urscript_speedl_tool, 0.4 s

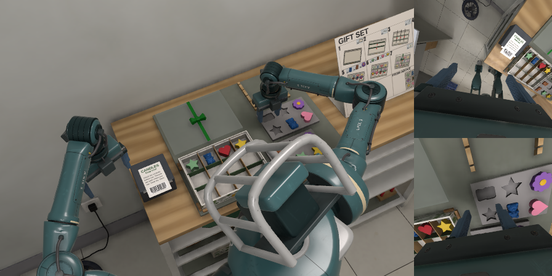R 133 1212 954, 0 100 0, 91 0 41, 56. L -323 958 569, 0 100 0, 72 0 70, 110. Base. Camera 2147, -6 81 58, 100 7 0

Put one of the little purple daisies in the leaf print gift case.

speedl(in_tool([0.042, 0.224, 0.008, 0.00, 0.00, 0.00]), a=5) # right
rq_move(125) # right
speedl(in_tool([0.000, 0.000, 0.000, 0.00, 0.00, 0.00]), a=5) # left
rq_move(0) # left
set_base([0.000, 0.000, 0.000])
